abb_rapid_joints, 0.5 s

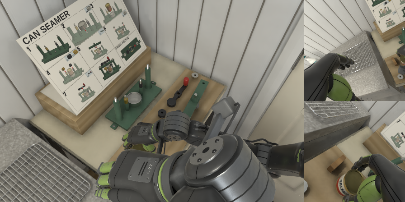R joints 7 21 -5 113 18 -80 10, 466 -251 63, 0 0 -100, 100 6 1, 61, tips 15 10 125, 24 85 126, 6 85 125, -10 40 66, -21 39 59. L joints 128 9 -91 113 -89 89 -76, 357 -56 396, 0 0 -100, -100 0 0, 96, tips 15 12 123, 21 -106 124, 4 -106 125, -13 -107 122, -28 -104 102. Torso joints 476. Base. Camera 285 63 825, 24 -55 -80, -92 -39 -1
T_ROB_R: MoveAbsJ [7.4,21.2,-5.4,113.5,17.7,-80.3,10.2], vmax, fine, tool0;
T_ROB_R: g_MoveTo 60.7;
T_ROB_R: Set_thumb [15.3,9.6,124.7];
T_ROB_R: Set_index [23.6,85.4,125.6];
T_ROB_R: Set_middle [6.1,85.2,124.7];
T_ROB_R: Set_ring [-9.8,40.4,65.7];
T_ROB_R: Set_little [-21.2,38.9,59.1];
T_ROB_L: MoveAbsJ [127.8,9.1,-90.7,113.4,-89.5,89.2,-75.7], vmax, fine, tool0;
T_ROB_L: g_MoveTo 96.0;
T_ROB_L: Set_thumb [15.1,12.0,123.1];
T_ROB_L: Set_index [21.1,-105.6,124.2];
T_ROB_L: Set_middle [4.0,-106.2,125.3];
T_ROB_L: Set_ring [-12.6,-106.9,121.5];
T_ROB_L: Set_little [-28.1,-104.4,102.2];
Set_torso [475.7];
Set_base [0.0,0.0,0.0];

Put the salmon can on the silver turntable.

T_ROB_R: MoveAbsJ [7.3,21.2,-5.4,113.4,17.9,-80.1,10.0], vmax, fine, tool0;
T_ROB_R: g_MoveTo 55.3;
T_ROB_R: Set_thumb [15.2,11.6,124.6];
T_ROB_R: Set_index [23.5,82.0,125.6];
T_ROB_R: Set_middle [6.1,81.5,125.3];
T_ROB_R: Set_ring [-9.9,40.7,65.6];
T_ROB_R: Set_little [-21.2,38.7,59.8];
Set_base [0.1,0.1,0.0];
